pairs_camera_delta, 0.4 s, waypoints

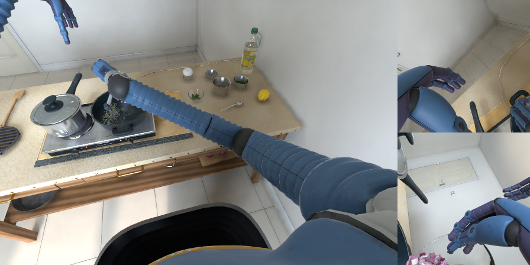R -389 -247 820, -19 -20 96, -74 -62 -28, 0, tips 16 30 144, 26 45 143, 6 45 141, -10 42 136. L -453 -354 663, 0 62 78, 25 76 -60, 116, tips 15 27 139, 23 -111 142, 6 -111 142, -11 -111 137. Camera 1509, 0 -62 -78

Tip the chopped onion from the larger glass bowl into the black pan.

R: position x=-7 y=+10 z=-15 rotation rx=+12.0 ry=+4.4 rz=-3.4 thumb thumb_x=+2 thumb_y=+32 thumb_z=-5 index index_x=-8 index_y=-18 index_z=-11 middle middle_x=-1 middle_y=-9 middle_z=-5 ring ring_x=+0 ring_y=-2 ring_z=-1 | L: position x=+0 y=+0 z=+0 rotation rx=+0.0 ry=-0.1 rz=+0.0
